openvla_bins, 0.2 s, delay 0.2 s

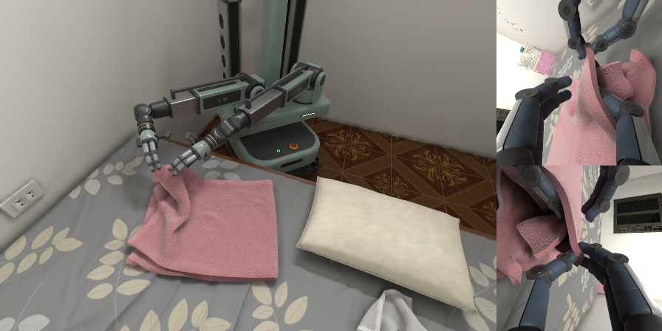R -329 6 878, 35 86 -38, 6 -43 -90, 0, tips 0 -8 146, 12 5 147, -12 4 148. L -258 20 877, -72 64 -27, -16 22 96, 22, tips 0 20 145, 12 -19 146, -12 -19 147. Camera 775, 1 -69 -73

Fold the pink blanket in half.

128 128 128 128 128 128 0 128 128 128 128 128 128 128 128 128 128 129 130 128 128 128 8 128 125 129 128 130 129 128 131 129
